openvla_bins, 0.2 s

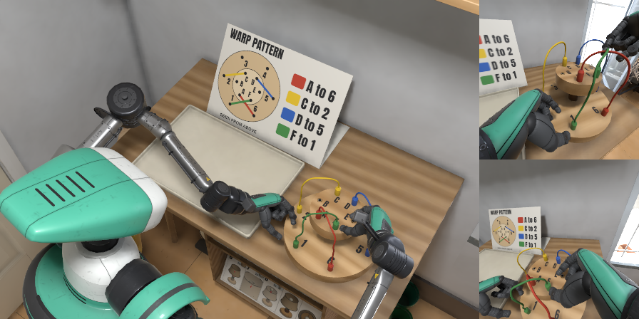R 259 147 1302, -50 13 85, 62 -63 46, 15, tips 15 26 125, 15 68 126, 6 43 74, -10 40 66, -21 39 60. L 119 177 1436, 50 78 37, -68 62 -39, 25, tips 15 -19 124, 15 -75 125, 6 -44 74, -10 -40 66, -21 -40 59. Base. Camera 1356, -5 -59 -80

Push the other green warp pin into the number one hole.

128 128 128 128 128 128 40 128 128 128 128 128 128 128 128 128 128 128 128 128 128 128 127 127 128 128 128 128 76 128 128 128 128 128 128 128 128 128 128 128 128 128 128 128 128 128 128
